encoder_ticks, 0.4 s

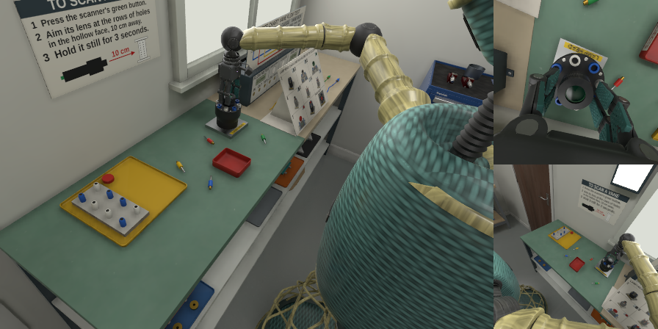R joints 111 63 66 99 99 84 -147, 743 -441 152, 0 -1 -100, -1 100 -1, 63. Torso joints 618. Camera 214 503 743, 30 -69 -66, -87 -48 10
3315,2765,2800,3170,3169,3006,371,63,618

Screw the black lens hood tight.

3314,2765,2799,3170,3169,3005,371,45,618
